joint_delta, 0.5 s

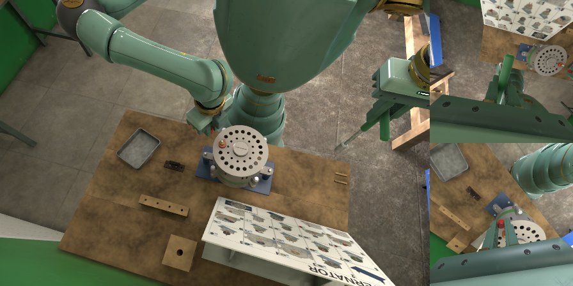R joints 94 35 -97 120 -126 101 -6, 382 -115 983, 0 -1 -100, -87 49 0, 14. L joints 136 53 -108 124 153 -109 103, 360 218 1172, 0 0 -100, 1 -100 0, 14. Torso joints 359. Base. Camera 675 -20 1574, -40 -11 -91, -28 96 0

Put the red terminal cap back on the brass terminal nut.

R512440517449518513501493 L501501500500501500500486 B500500500
